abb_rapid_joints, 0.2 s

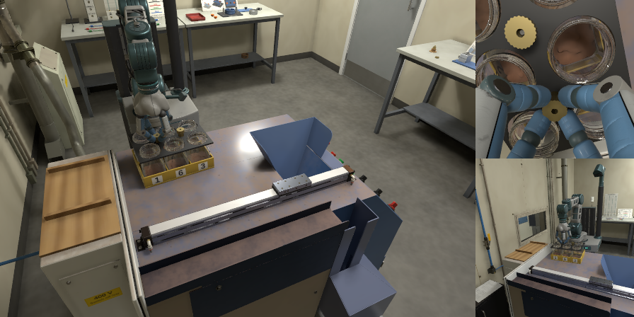R joints 4 2 -22 129 0 73 55, 445 -36 134, 0 0 -100, 48 -88 0, 18, tips 0 -18 156, 18 0 156, 0 18 156, -18 0 156. Torso joints 594. Base. Camera 1316 -131 696, -72 32 -62, 40 92 1
MoveAbsJ [4.0,2.3,-21.6,128.8,0.2,72.9,54.9], vmax, fine, tool0;
g_MoveTo 17.9;
Set_thumb [0.0,-18.5,155.6];
Set_index [18.4,0.0,156.2];
Set_middle [0.0,18.4,156.0];
Set_ring [-18.5,0.0,156.2];
Set_torso [594.4];
Set_base [0.0,0.0,0.0];

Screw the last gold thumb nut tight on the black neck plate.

MoveAbsJ [2.0,5.4,-21.5,128.2,0.2,73.5,63.8], vmax, fine, tool0;
g_MoveTo 2.9;
Set_thumb [0.0,-1.8,146.6];
Set_index [-9.1,0.0,138.6];
Set_middle [0.0,-8.4,139.1];
Set_ring [7.1,0.0,140.7];
Set_base [-0.1,0.0,0.0];
